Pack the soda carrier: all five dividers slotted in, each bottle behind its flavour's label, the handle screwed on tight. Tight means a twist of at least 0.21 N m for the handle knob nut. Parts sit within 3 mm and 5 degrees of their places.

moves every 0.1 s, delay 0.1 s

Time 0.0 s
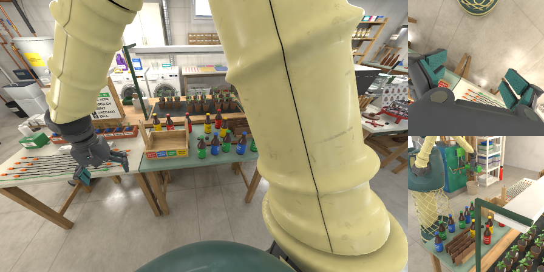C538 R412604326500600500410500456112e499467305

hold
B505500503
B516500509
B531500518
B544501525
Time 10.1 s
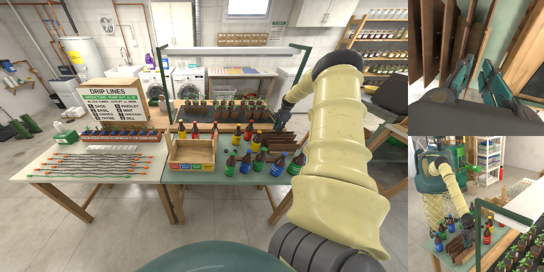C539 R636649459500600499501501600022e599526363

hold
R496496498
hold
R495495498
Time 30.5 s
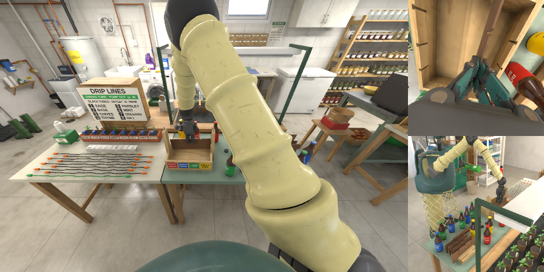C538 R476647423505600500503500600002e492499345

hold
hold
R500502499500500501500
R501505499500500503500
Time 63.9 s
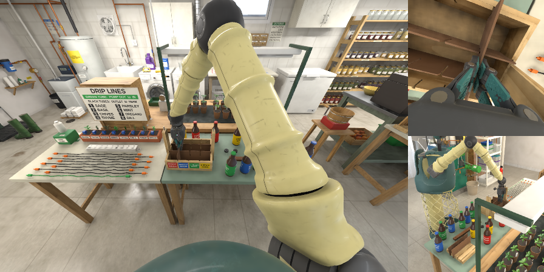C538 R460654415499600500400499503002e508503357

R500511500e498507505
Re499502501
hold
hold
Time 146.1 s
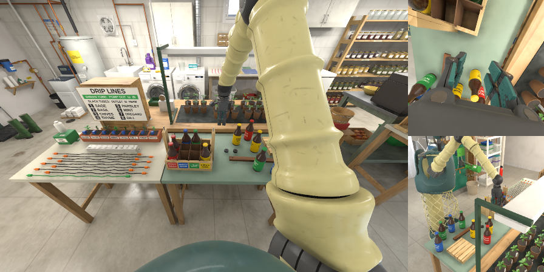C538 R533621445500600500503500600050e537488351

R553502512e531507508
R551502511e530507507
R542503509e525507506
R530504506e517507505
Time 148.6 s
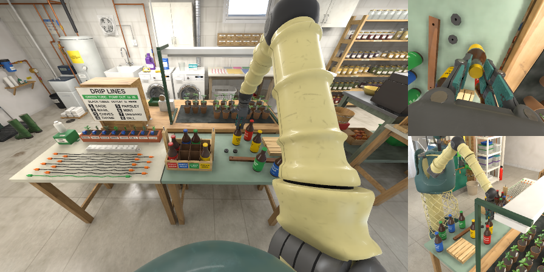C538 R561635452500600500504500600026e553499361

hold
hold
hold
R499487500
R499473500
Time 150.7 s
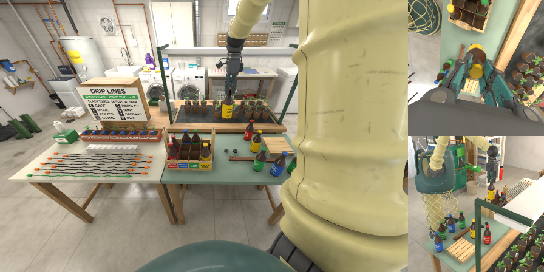C538 R526563428500600501503499600026e533462315

R455489471e477491475
R455493472e476493477
R460509476e479498485
R469527482
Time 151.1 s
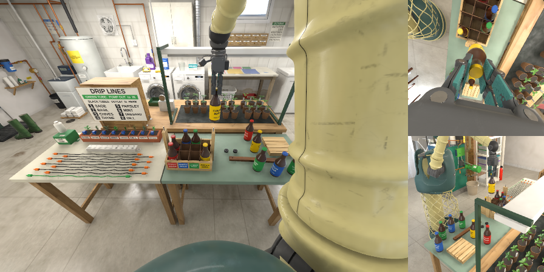C538 R510561418500600501503499600026e523460306

R480542488
R489549493
R495552496
R498551498
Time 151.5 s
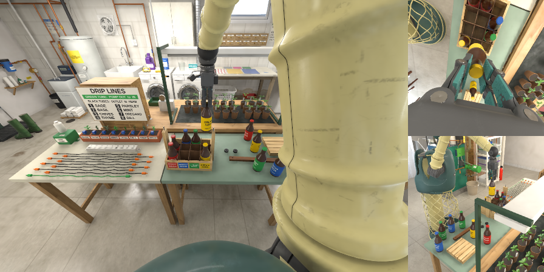C538 R502580413500600501503499600026e517463310

R500552499e497514528
R500549500e498515528
R501537500e498513522
R500523499e498509514
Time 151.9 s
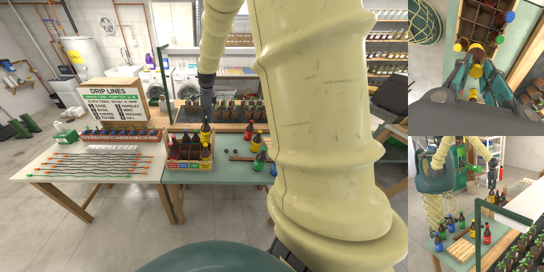C539 R502604413500600500503500600026e515469321

R500511498
R500503499
R500500499
hold
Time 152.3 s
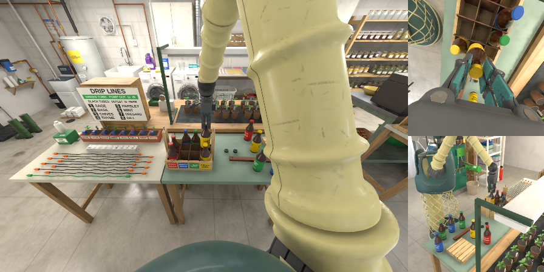C538 R502608413500600500503500600026e515471323

hold
hold
hold
R500501500500500499500
R499505500
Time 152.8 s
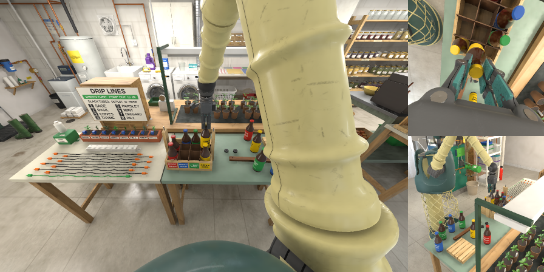C538 R502608413500600500503500600026e514471323

R499509500500500499500
R499512500
R500517500
R500524499
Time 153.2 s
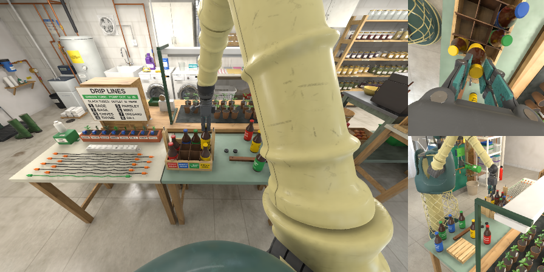C538 R502613413501600501503499600026e512474327

R500531499
R500534499
R501527499
R501518499
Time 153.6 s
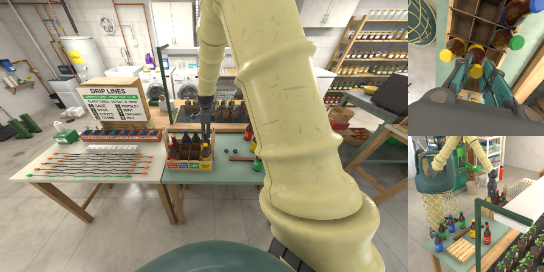C539 R502628413501600501503499600026e510480335

R500507499
R499501499
hold
hold
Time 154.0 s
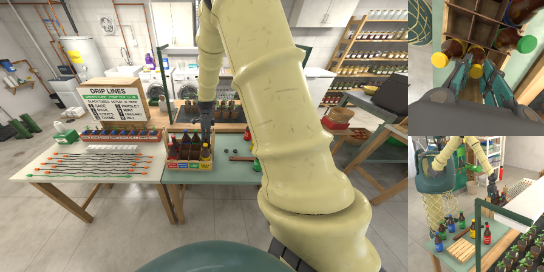C538 R502631413501600500503500600026e510481336

R500499499
R500501499
R500501499
R500502499500500500514
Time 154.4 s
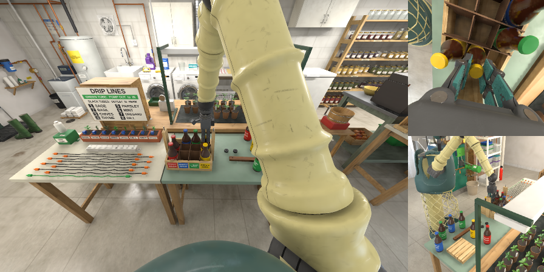C539 R502632413501600500503500600026e510482337

R500501499
hold
hold
hold
hold
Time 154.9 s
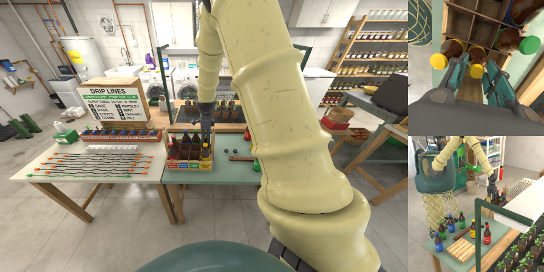C538 R502633413501600500503500600040e510482337

R500489500e504494494
R500476500e505488487
R501461499e506482479
R503452498e507478473
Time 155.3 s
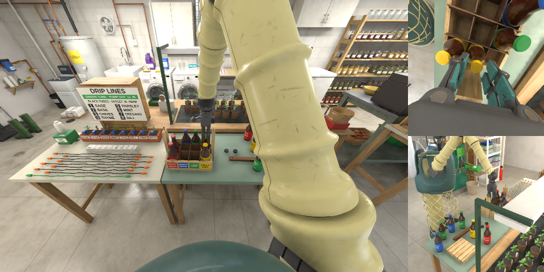C538 R502623413501600501503499600040e511477332

R510450497e512477471
R519455495e516479474
R531465492e522481478
R541476489499500500510e527483483
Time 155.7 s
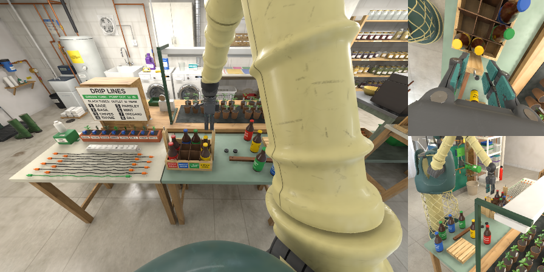C538 R510604411501600501503499600040e519468320

R546489487e530488489
R549499487
R549505488
R549507487
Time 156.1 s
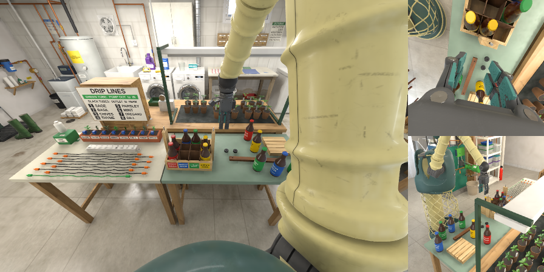C538 R531602406501600500503500600050e532463317

R549506487
R549504487
R549504487e532496496
R550504486500500500500e533497495
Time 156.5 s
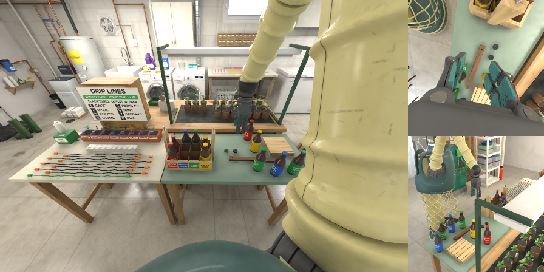C538 R552605400501600500503500600050e546462315

R550506485e531499496
R549509485e530501498
R547515485e529503502
R544521486e527506507
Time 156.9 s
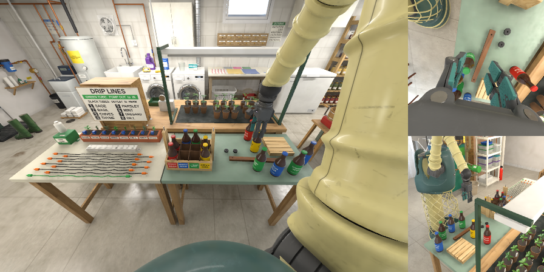C538 R573609394500600500503500600050e560462315

R535530490e524511515
R525537493
R512532496
R503522499
